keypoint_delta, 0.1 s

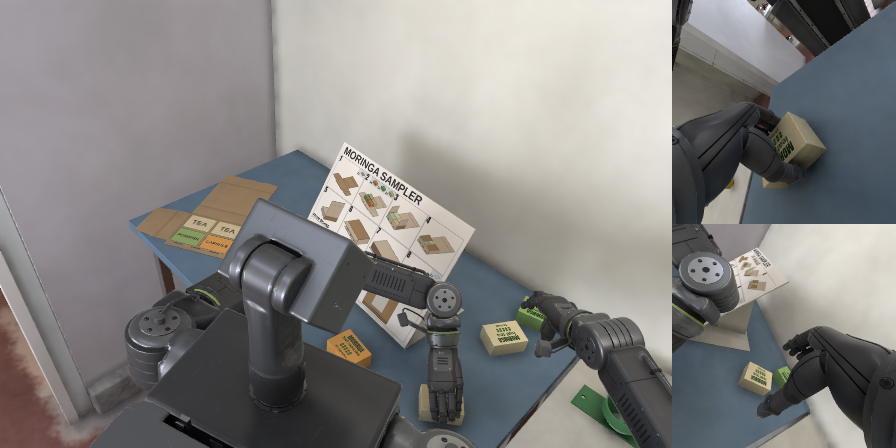R 386 723 632, -8 95 30, -3 -30 95, 79, tips 12 -6 104, 18 86 105, 3 85 105, -10 86 102, -24 85 88. L 232 886 583, 18 98 -10, 17 7 98, 53, tips 14 -8 105, 18 -74 105, 3 -74 105, -11 -74 102, -23 -73 92. Base. Camera 1709, 2 62 79, 100 -4 0

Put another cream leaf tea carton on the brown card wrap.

R501507510502501492497502501t500500500m500500500r500500500l500500500 L500493499498498486503500516t500484498i500511500m500507499r500503500l499498499 B500500500
